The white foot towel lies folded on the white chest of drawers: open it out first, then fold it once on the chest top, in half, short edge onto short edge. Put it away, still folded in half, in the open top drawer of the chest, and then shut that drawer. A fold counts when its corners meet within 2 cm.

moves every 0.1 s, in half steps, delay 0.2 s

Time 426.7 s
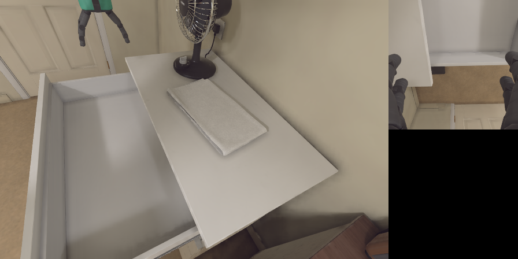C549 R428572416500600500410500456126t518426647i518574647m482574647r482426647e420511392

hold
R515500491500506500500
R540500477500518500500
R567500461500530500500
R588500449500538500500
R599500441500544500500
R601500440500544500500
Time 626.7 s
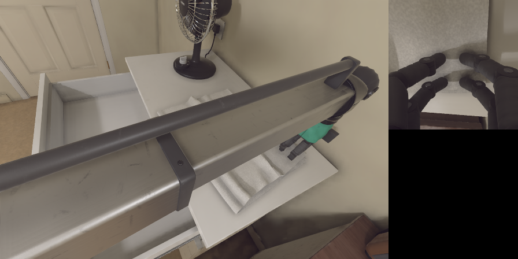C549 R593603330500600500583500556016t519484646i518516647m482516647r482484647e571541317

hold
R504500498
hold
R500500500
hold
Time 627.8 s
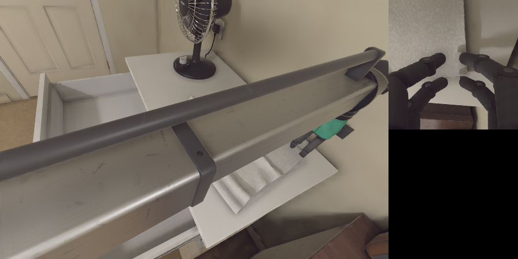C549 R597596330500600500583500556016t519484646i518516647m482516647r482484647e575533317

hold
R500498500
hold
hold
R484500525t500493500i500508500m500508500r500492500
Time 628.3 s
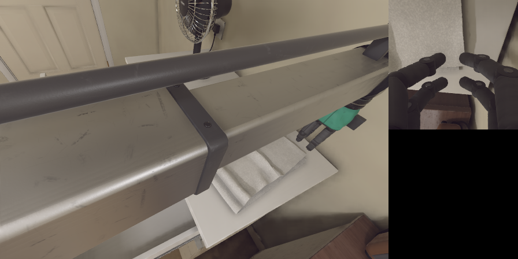C549 R597590330500600500583500556016t519484646i518516647m482516647r482484647e575529317

R466500552t500484500i500517500m500517500r500483500
R450500576502500498500t500477500i500524500m500524500r500477500
R439500594t500475500i500527500m500527500r500474500
R432500601502500496500t500474500i500527500m500527500r500473500
R434500603502500496500i500520500m500520500r500480500
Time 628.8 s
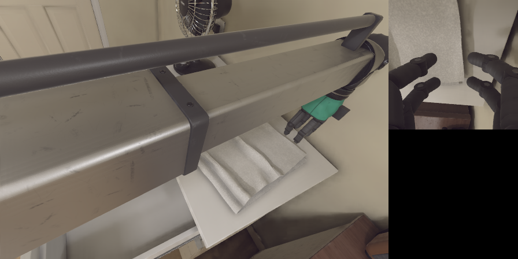C549 R589590343501600501583498556054t519464647i518534647m482534647r482466647e565529331

R434500601504500498500r500488499
R434500601504500498500
R434500601502500496500
R434500601502500496500
R434500601504500498500
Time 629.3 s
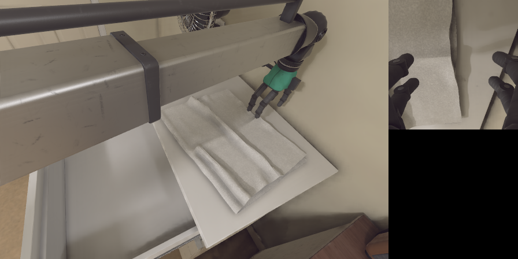C549 R570590371504600504583495556099t519443647i518558647m482558647r482442647e546529356

R434500597504500498500
R448500576
R466500552502500498500
R484500525
hold
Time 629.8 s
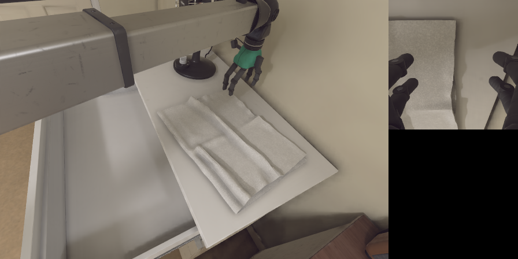C549 R553590396506600506583492555100t519443647i518558647m482558647r482442647e532529375

R500500500
hold
R504500498
R519500483
R537500467
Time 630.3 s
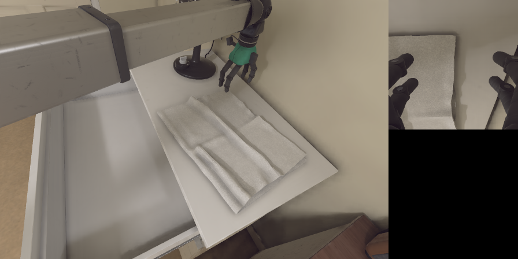C549 R552590398507600506583491555100t519443647i518558647m482558647r482442647e531529376

R554500448502500498500
R567500437502500496500
R572500431502500496500
R571500435502500496500
R556498448
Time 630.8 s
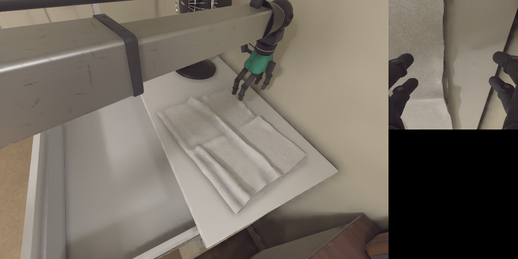C549 R568590384508599508583489555100t519443647i518558647m482558647r482442647e544529362

R537498465500500498500
R519500481
R506500494500500498500
R500500502
hold
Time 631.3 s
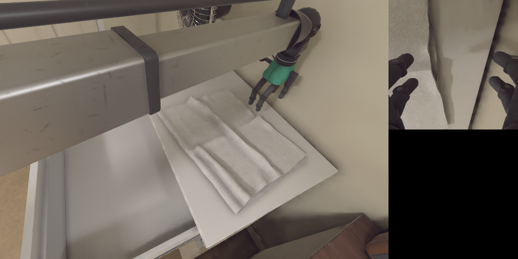C549 R577590375510599509582486555100t519443647i518558647m482558647r482442647e552529354

hold
hold
hold
R498500502
hold
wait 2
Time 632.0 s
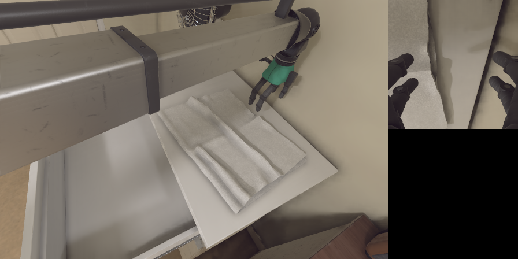C549 R577590376511599509582486555100t519443647i518558647m482558647r482442647e551529354

R503500492498482500500t500492500i500507500m500507500r500493500
R505500486494460498500
R508500481490442495500
R510500477488430495500
R510500473488424495500
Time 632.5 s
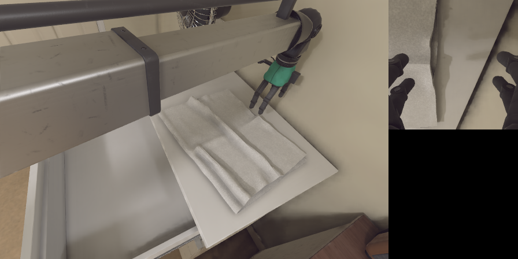C549 R578590373510599507564488576114t519435647i518564647m482564647r482435647e552529352

R510500473488422495500
R510500473488420497500
R512500473488422497500
R510500473490422497500
R508500475490424497500
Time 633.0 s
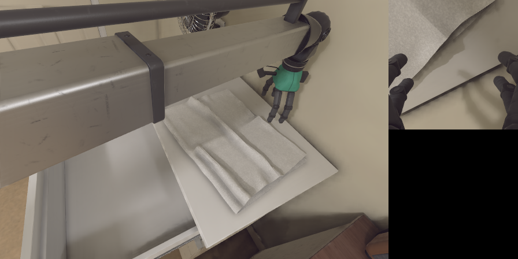C549 R581590365510599504494497600114t519434647i518565647m482565647r482435647e555529347

R508500481490440499500
R505500488494460500500
R502500494498480500500
R502500496498494500500
R502500500
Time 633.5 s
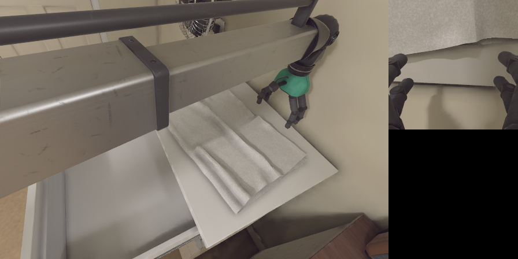C549 R582590361509600502448503585114t519434647i518565647m482565647r482435647e557529344

hold
hold
R500510500e498510498
R500528500e498528498
R500540500e498540498
R500542500e498542498
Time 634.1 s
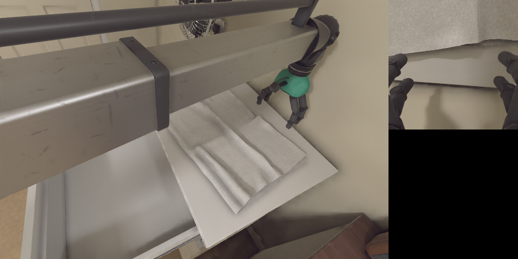C549 R583592361510600502448503585114t519434647i518565647m482565647r482435647e557532344

R500536500e498536498
R500520500e498520498
hold
hold
R500498500502500500500
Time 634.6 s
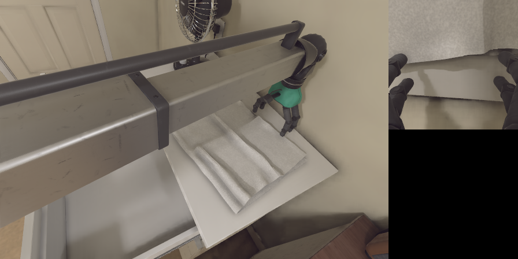C549 R583600361510600502448503585114t519434647i518565647m482565647r482435647e557539344

R500500500504500500500
hold
hold
hold
hold
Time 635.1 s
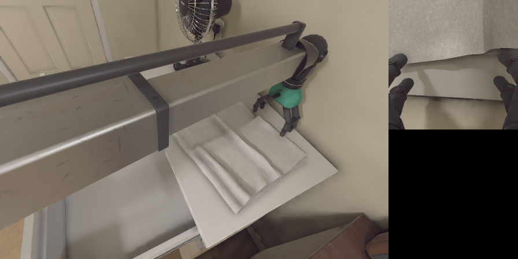C549 R583600361509599504448502585114t519434647i518565647m482565647r482435647e557539343

R502500500
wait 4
R500502498
R500504498
R500504500
R500506502
R500508500
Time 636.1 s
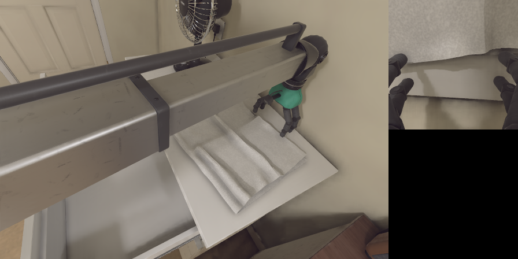C549 R583601360509599504448502585114t519434647i518565647m482565647r482435647e557539343

R500510500
R500508500
R500508500
R500508500
R500508500
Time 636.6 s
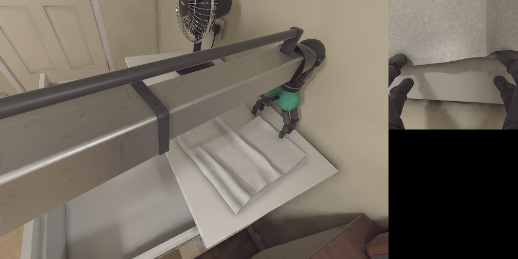C549 R583603361509599504448502585114t519434647i518565647m482565647r482435647e557542343

R500508500
R500506500i500500499
R500506500t500501500
hold
R500502500t500501500
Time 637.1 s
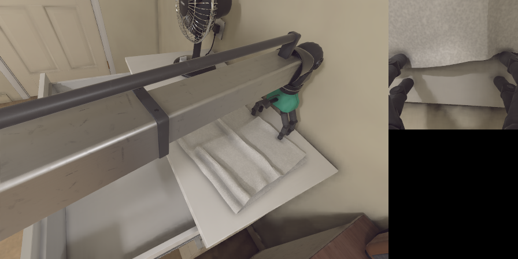C549 R583604361509600504448502585115t519434646i518565646m482565647r482435647e557544343

Ri500499501
Rt500502501
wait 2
R504500494t500498501i500502501m500504499r500496500
R509500489t500492500i500509501m500509499r500491500
Rt500490500i500509501
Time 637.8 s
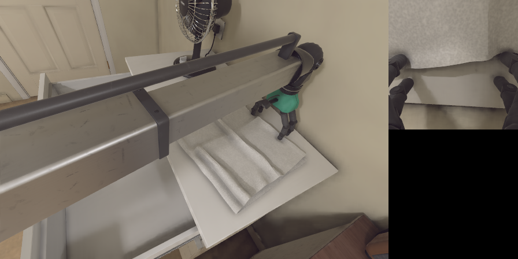C549 R583604360509600503448502585117t518435647i518567646m482566647r482434647e558543343

Rt500491499i500506500m500505500
Rt500491498i500505499
Rt501494498i500505498
Ri500505498
hold
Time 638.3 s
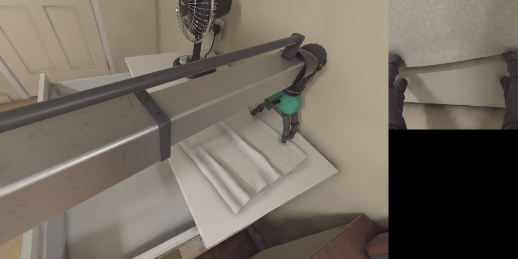C549 R584604359509600504448501585126t518425647i518573648m482574646r482426647e559543342

hold
Ri500505497
hold
Rt500499498
hold
Rt500499499
hold
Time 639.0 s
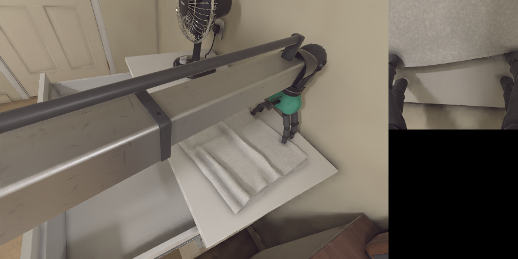C549 R584604359509600503448502585126t519425646i518575646m482574647r482426647e559543342

hold
Rt500500501i500502499
R500498500
R500490500t500501500e500488500
R500476500i500501500e500476500
R500460502i500498501e500464500
R500448502t500500501i500497501e500456500
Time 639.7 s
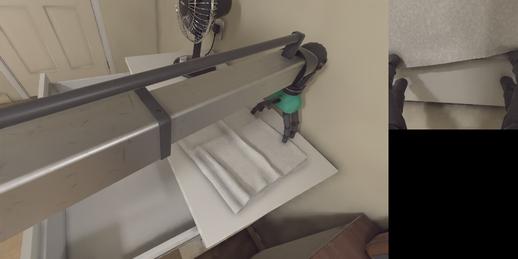C549 R584602359509600503448502585126t519426646i518577645m482574647r482426647e558541342

R500444500t500500501i500497501e498456498
R500444500e498458498
R500444500e500458500
R500444500e500458500
R500444500e500458500
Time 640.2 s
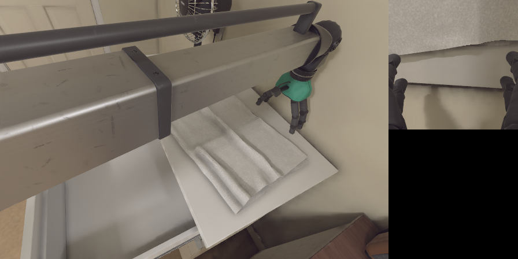C549 R584589359510599504448502585126t519426647i518575646m482574647r482426647e558528342

R500446500e500458500
R500444500e500458500
R500446500e500458500
R500450500e502458500
R500462500e504460500
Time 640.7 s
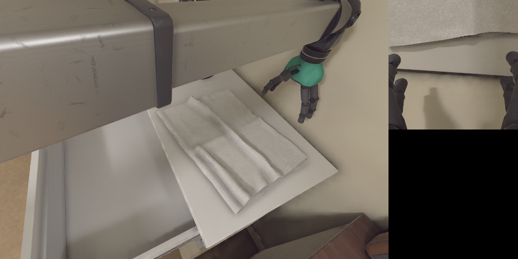C549 R584577359510599504448502585126t519426647i518574646m482574647r482426647e558516342

R500478500e502478500
hold
R500502500
hold
hold
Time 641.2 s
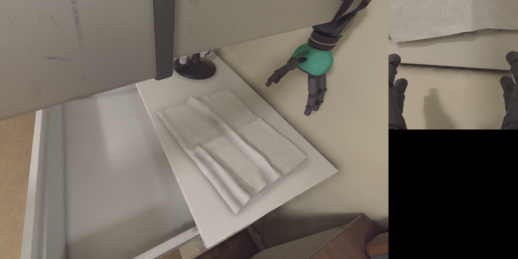C549 R584572359509600504448502585126t519426647i518574646m482574647r482426647e558510342

R488502503498524506500t500505500i500494500m500495500r500505500
R473502508495550510500t500512500i500487500m500488500r500512500
R469502510495558512500i500488500m500488500r500512500
R471500508495554510500t500509500i500489500m500489500r500511500
R484500505496532506500t500506500i500495500m500496500r500509500
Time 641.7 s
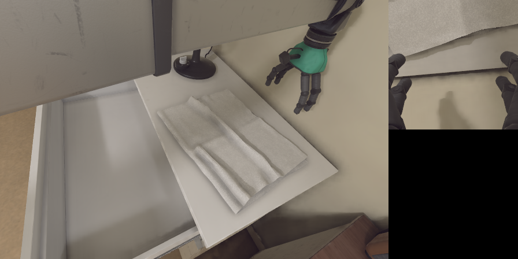C549 R579572360504600499475502597111t519436647i518563647m482563647r482437647e557510345

Rt500506500i500495500m500496500r500504500
Rt500505499i500496500m500496500r500504500
Rt500500499m500496500
Rt500501500i500498500m500497500
R500502500t500499500i500497500
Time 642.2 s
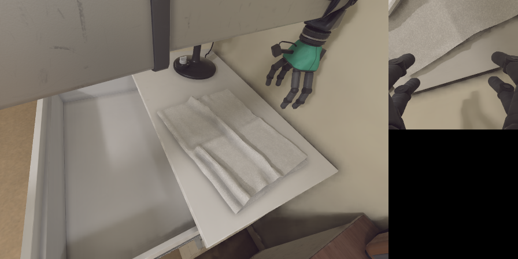C549 R577572361501600497489503599095t519444647i518555647m482555647r482446647e557510347

R500512500t500504500i500491500m500492500r500508500e500512498
R500526500t500501500i500499500m500499500r500501500e500526500
R500538500t500501500i500502500m500501500r500498500e500536500
R500550500r500496500e500542498
R500556500e500542498
R500556500e500544498
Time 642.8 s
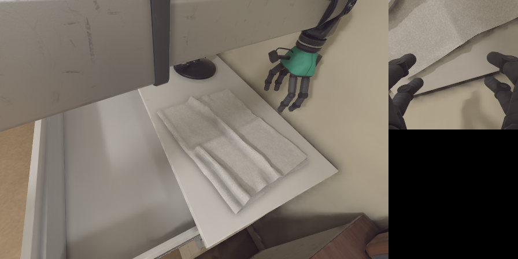C549 R577578361501600497489503599091t519446647i518552647m482553647r482447647e557518347

R500556500e500542500
R500556500e500542500
R500556500e500542500
R500556500e500542500
R500556500e500542500
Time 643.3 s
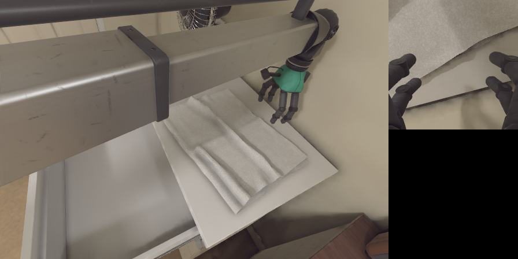C549 R577591361501600497489503599092t519446647i518553647m482553647r482446647e557531347

R500554500e500542500
R500544500e500542500
R500530500e500530500
hold
hold
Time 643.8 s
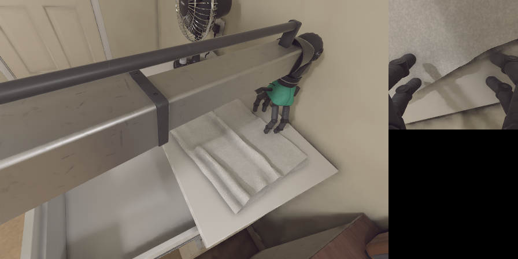C549 R577603361501600497489503599092t519446647i518553647m482553647r482446647e557542347

hold
hold
R500502500
R500504500
R500508500
R500508500
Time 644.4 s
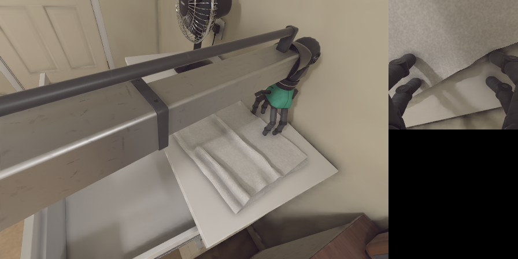C549 R577604361501600497489503599092t519446647i518553647m482553647r482446647e557542347

R500508500
R500508500
R502502502
R502500502i500500501
hold
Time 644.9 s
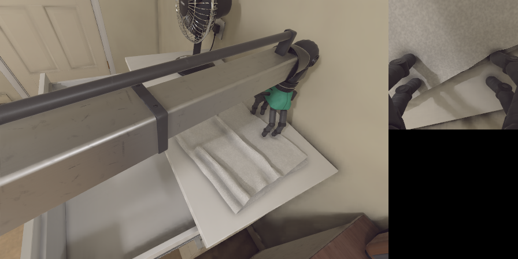C549 R577605360501600497489503599092t518446647i518554646m482553647r482446647e557544347

Rt500501500
hold
R500502500t500497500i500505501m500504500r500496500
R500502496t500488500i500514501m500512500r500487500
R503502490t500486499i500515500m500511500r500485499
R503502488t500488498i500515499r500486498
R503502490t500492498i500512498r500490498
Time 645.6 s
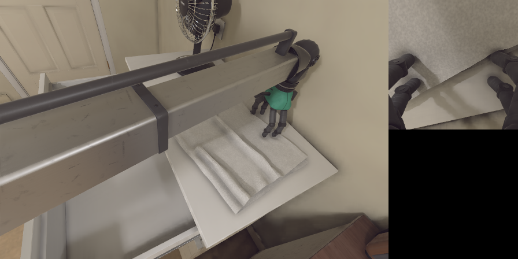C549 R577604360501600497489503599104t519439647i518559647m482561647r482440647e557543346

hold
Rr500497499
Rt500500501
Rt500504502i500503500m500499500r500501501
Rt500511502i500493502m500493501r500509503
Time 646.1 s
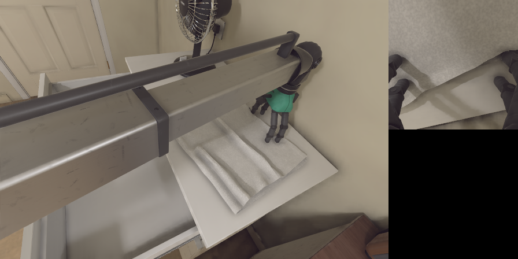C549 R577605358501600497489503599125t519429645i518570647m482565647r482429645e557543344

Rt500514502i500486503m500487502r500516504
Rt500513502i500483503m500486502r500517503
Ri500485503
Rt500506501m500494501r500509502
Rt500503500i500492502m500500499r500504501
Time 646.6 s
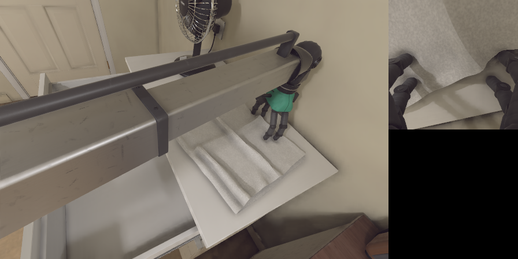C549 R577604358501600497489503599104t519443648i518563648m482551649r482442649e557543345

Rt500501500i500494501m500503499r500501500
Rt500500499i500495500m500505499r500501499
Ri500496500m500504499r500500499
R502496498i500496500m500503499r500500499e500494500
R502484498e500482500
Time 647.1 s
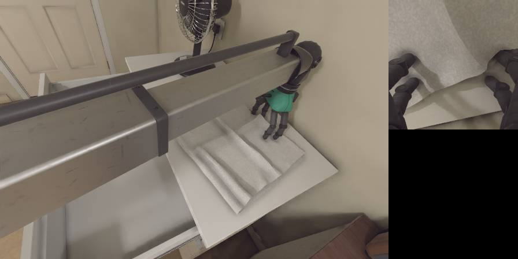C549 R577604358501600497489503599102t519444647i518562647m482553648r482442648e557543345

R502470500e500468500
R500456500i500500499m500501499r500499499e500460500
R500448500t500490499i500506499m500510499r500492499e500456500
R500504500e500492500
Rt500493500e500526500
